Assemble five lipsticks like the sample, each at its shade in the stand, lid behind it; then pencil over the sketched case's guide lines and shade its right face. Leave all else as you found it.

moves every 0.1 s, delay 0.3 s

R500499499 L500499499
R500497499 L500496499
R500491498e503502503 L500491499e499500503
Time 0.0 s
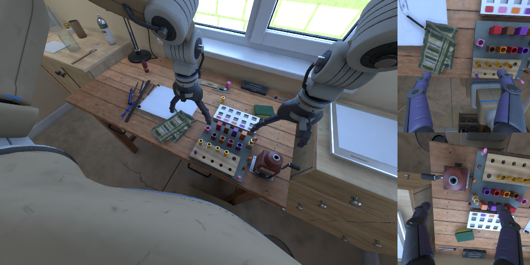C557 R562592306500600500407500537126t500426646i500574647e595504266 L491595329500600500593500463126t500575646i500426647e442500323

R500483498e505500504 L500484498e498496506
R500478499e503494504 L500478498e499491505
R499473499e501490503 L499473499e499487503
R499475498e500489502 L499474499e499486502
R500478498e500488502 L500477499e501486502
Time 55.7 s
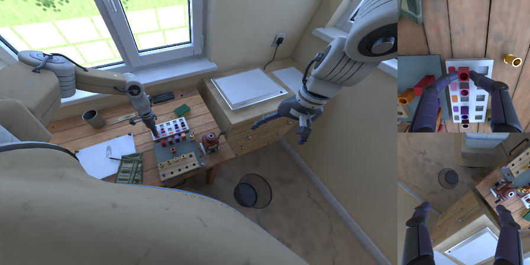C557 R565592307500600500408500538126t500426646i500574647e599513268 L441656351500600500463500593015t500516645i500484645e407551325

Lt500501500i500499500
Lt500503500i500497500
Lt500503500i500497500
Li500497500
Lt500502500
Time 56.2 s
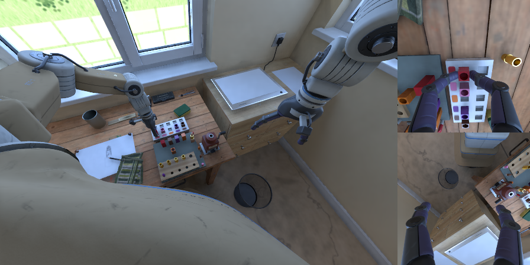C557 R565592307500600500408500538126t500426646i500574647e599513268 L441656351500600500463500593018t500518646i500483646e407551326

Lt500502500i500498500
Lt500502500i500498500
Li500498501
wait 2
L501489499
L501479499
L501476498
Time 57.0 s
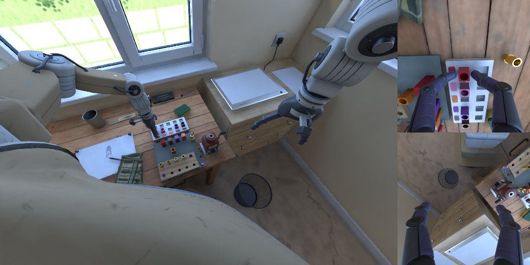C557 R565592307500600500408500538126t500426646i500574647e599513268 L441656351500600500463500593028t500522646i500478647e407551325

L502477496
L510480489
L517485482499500500500
L522491479
L524496477
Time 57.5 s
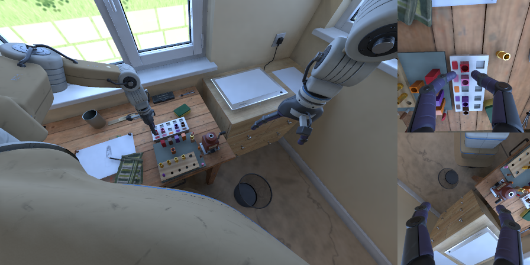C557 R565592307500600500408500538126t500426646i500574647e599513268 L442647350500600501463499593028t500523646i500478647e405547325

L523499477500501500500
L523499477
L524500475
L524500473499501500500
L522500474e522503507
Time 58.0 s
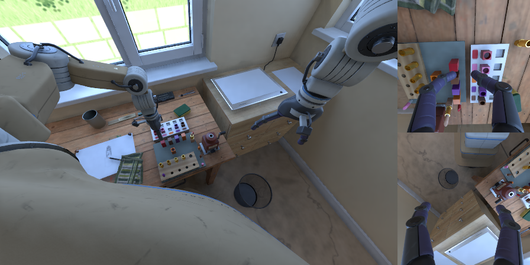C557 R565592307500600500408500538126t500426646i500574647e599513268 L454644339500600501464500593028t500523646i500478647e408547327

L521502476
L518507480
L513512485
L507508492
hold
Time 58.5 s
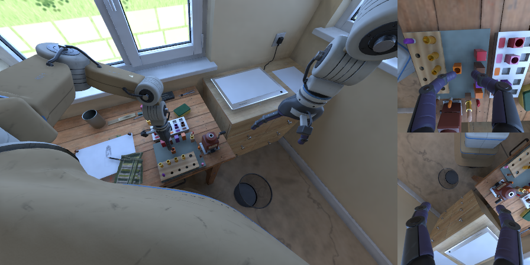C557 R565591307500600500408500538126t500426646i500574647e599512268 L465645326500600500464500593028t500523646i500478647e418549330

hold
L500499499
hold
L500503499
L500508499
L500510499
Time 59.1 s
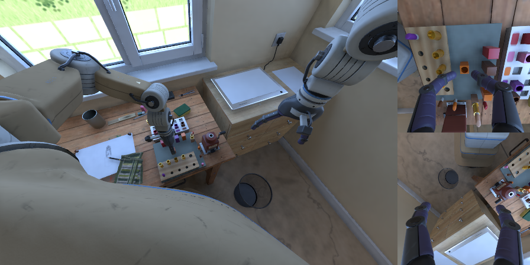C557 R565591307500600500408500538126t500426646i500574647e599512268 L468648323500600500464501593028t500523646i500478647e422552330

L501509499
L501509499
L500508498
L499505498
hold
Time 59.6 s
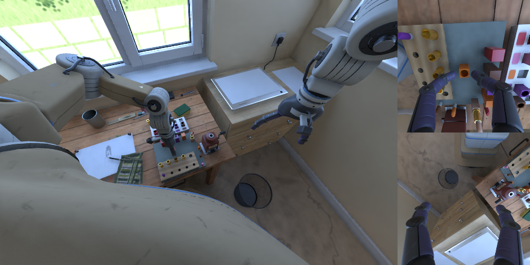C557 R565591307500600500408500538126t500426646i500574647e599512268 L468653323500600499464501593028t500523646i500478647e423555329

hold
Lt500496500i500505500
hold
Lt500496500i500505500
Lt500496500i500505500
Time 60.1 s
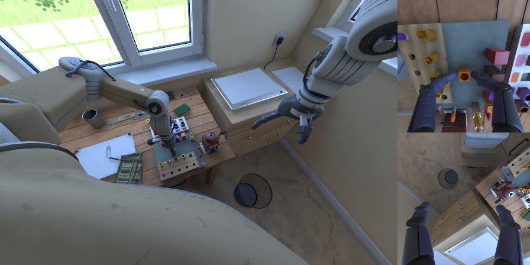C557 R565591307500600500408500538126t500426646i500574647e599512268 L468656323500600500464501593028t500522646i500478647e423557329

Lt500496500i500505500
Lt500499500i500504499
Lt500494498i500511496
Lt500489495i500517492
Lt500487494i500519491
Lt500486495i500519492
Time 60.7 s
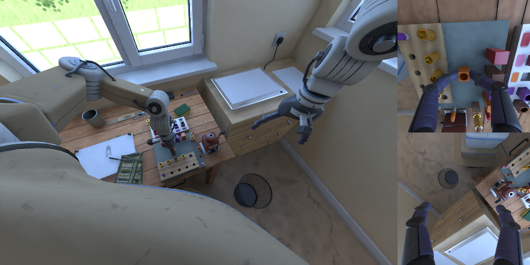C557 R565591307500600500408500538126t500426646i500574647e599512268 L468656323500600500464501593018t500518646i500483647e423557329

hold
hold
L501489499
L501480499
L500477499
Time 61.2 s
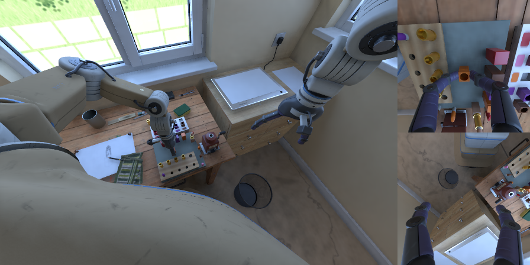C557 R565591307500600500408500538126t500426646i500574647e599512268 L468656323500600500464501593015t500517646i500485646e423557329

L500478499
L500478500
L500479501500500501500
L498483511
L495489521
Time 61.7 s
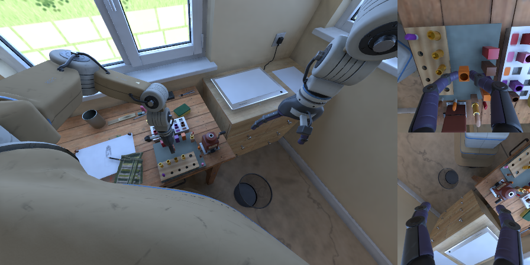C557 R565591307500600500408500538126t500426646i500574647e599512268 L468647323501600500464500593015t500517646i500485646e421552330

L494495527
L494498529
L493499529
L491498529
L490498529
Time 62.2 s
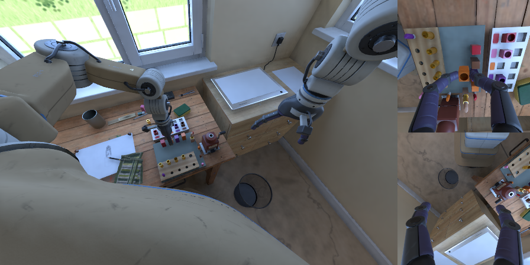C557 R565591307500600500408500538126t500426646i500574647e599512268 L466640332500600499464500593015t500517646i500485646e419547330

L491498529e504494501
L492499529
L493502527
L495510519
L497515510
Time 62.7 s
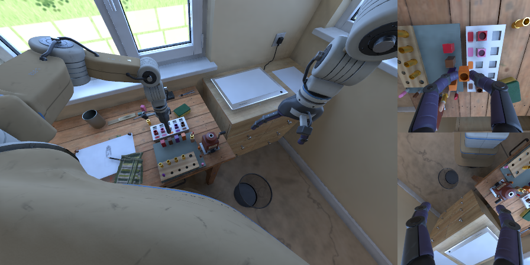C557 R565592307500600500408500538126t500426646i500574647e599512268 L462641346500600499464501593015t500517646i500485646e418545330

L499518503
L500518499
L500511498
hold
hold
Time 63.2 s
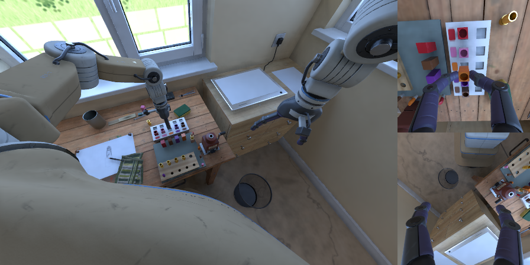C559 R565593306500600500408500538126t500426646i500574647e600513267 L459649356500600499464501593015t500517646i500485646e423549330

L501498499
L501498499
hold
hold
L501499499
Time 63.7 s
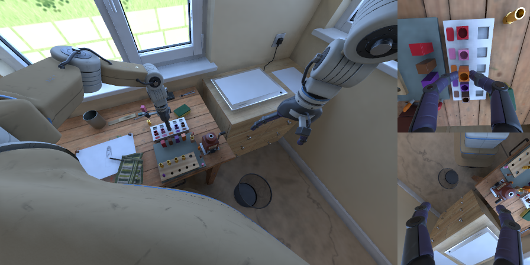C558 R566593306500600500408500538126t500426646i500574647e600513267 L459652356500600500464500593015t500517646i500485646e424551329

L501501499
L500503498
L500504498
L501503499
L501503499
L501503499
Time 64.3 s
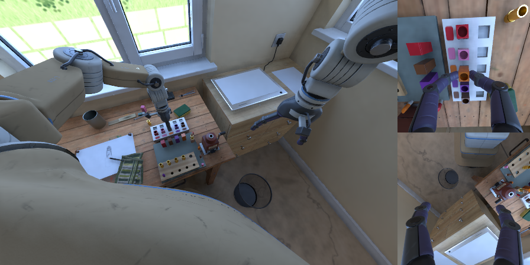C558 R565593306500600500408500538126t500426646i500574647e600513267 L459653356500600500464500593015t500517646i500485646e424552329

L501503498
L500503498
L500503498
L500503498
L500498498
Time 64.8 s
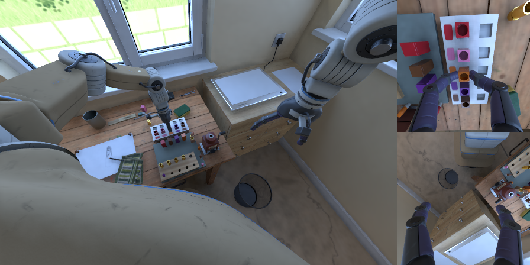C558 R565593306500600500408500538126t500426646i500574647e600513267 L460656356500600500464500593015t500517646i500485646e426554329

hold
Lt500486494i500518493
hold
hold
hold
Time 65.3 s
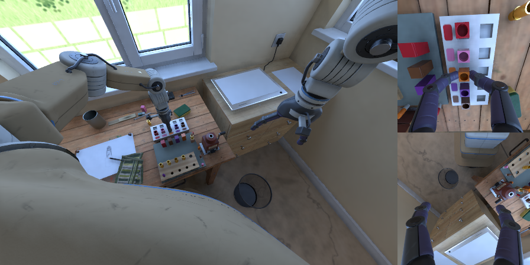C558 R566593306500600500408500538126t500426646i500574647e600513267 L460657357500600500464500593015t500517646i500485646e426554329

Lt500488495i500517494
Lt500494498i500508498
Lt500501500i500499500
Lt500503500i500498500
Lt500504500i500496500
Lt500505500i500494500
hold
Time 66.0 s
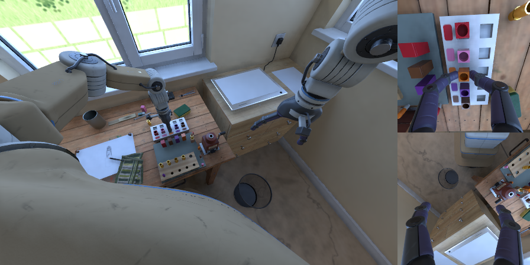C558 R565593306500600500408500538126t500426646i500574647e600513267 L460656356500600500464500593018t500518646i500483647e426554329

Lt500502500i500497500
hold
hold
L501490499
L501481499
L500477498
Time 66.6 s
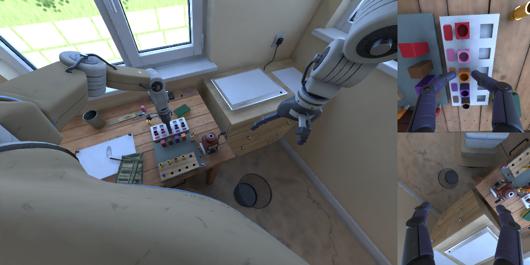C558 R565593306500600500408500538126t500426646i500574647e600513267 L459657356500600500464500593029t500523646i500477647e426554329

L502477497
L509481493
L517486488
L523492484500499500500
L526496482
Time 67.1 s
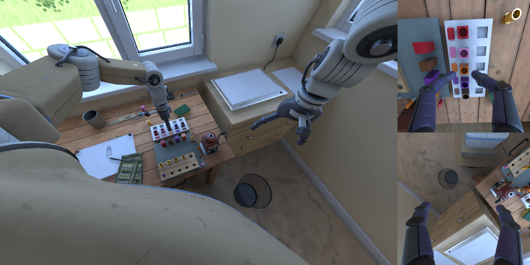C558 R565593306500600500408500538126t500426646i500574647e600513267 L460648356500600500464500593029t500523646i500477647e423549329

L528498480
L528499481
L526502483
L524504485
L514503491
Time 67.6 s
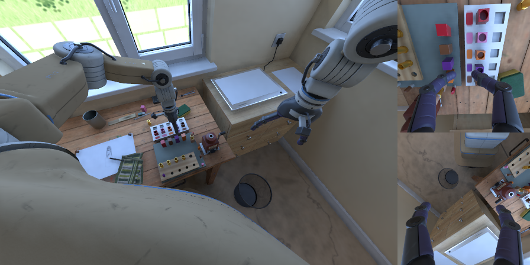C558 R566593306500600500408500538126t500426646i500574647e600513267 L472645348500600500463500593029t500523646i500477647e429549330

L505500496
hold
hold
hold
hold
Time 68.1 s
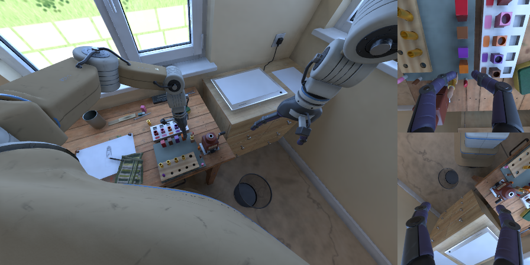C558 R565593306500600500408500538126t500426646i500574647e599513267 L481647343500600500463500593029t500523646i500477647e436552330

L500499499
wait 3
L499503499
L499508499
L500511499
L500510499
L500509499
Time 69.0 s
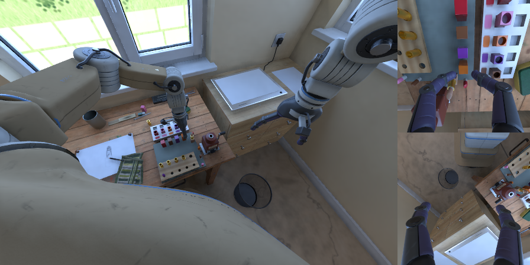C558 R565593306500600500408500538126t500426646i500574647e600513267 L481647343500600500463500593029t500523646i500477647e436552330

L499509499
L499505499
hold
hold
Lt500495500i500506500
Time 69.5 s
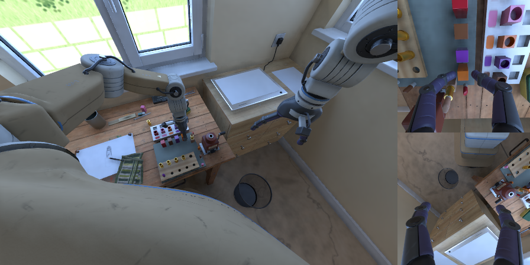C558 R565593306500600500408500538126t500426646i500574647e600513267 L481654343500600500463500593029t500523646i500477647e437556329

hold
Lt500495500i500506500
Lt500495500i500506499
Lt500498500i500501499
Lt500496498i500508497
Lt500491496i500516494
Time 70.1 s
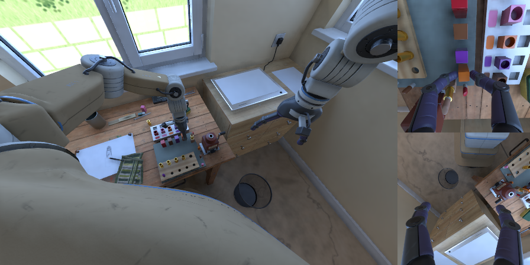C558 R565593306500600500408500538126t500426646i500574647e600513267 L481654343500600500463500593020t500519646i500482647e437556329

Lt500487494i500521491
hold
hold
L501489498
L501480498
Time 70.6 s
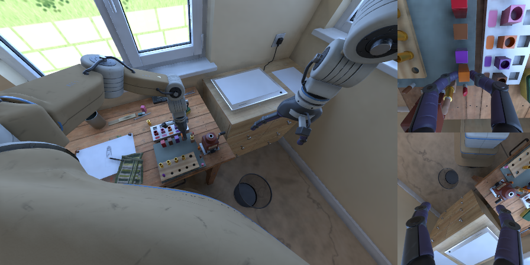C558 R565593306500600500408500538126t500426646i500574647e600513267 L481654343500600500463500593016t500517646i500484646e437556329

L501477499
L501477498e500485503
L500477499
L498478500
L491484506
